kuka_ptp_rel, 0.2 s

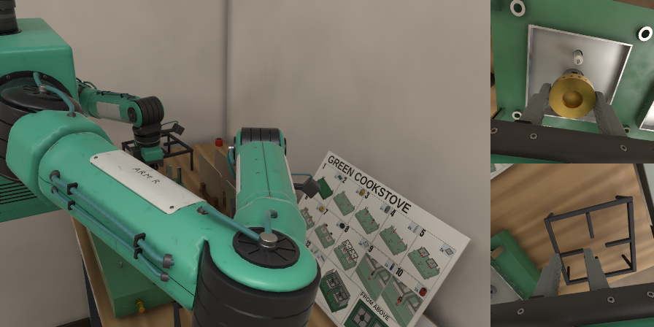R joints 74 74 -83 136 -99 88 -98, 391 -313 212, 0 0 -100, -35 -94 0, 30. L joints 40 51 -64 136 58 -100 73, 363 198 123, 0 0 -100, -5 -100 0, 55. Torso joints 736. Base. Camera 32 -901 717, 45 79 -42, 87 -48 3

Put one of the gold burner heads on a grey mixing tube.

L: PTP_REL {A1 -0.19, A2 -0.07, A3 -0.15, A4 -0.19, A5 -0.33, A6 0.19, A7 -0.10}
L: GRIP(45.3)
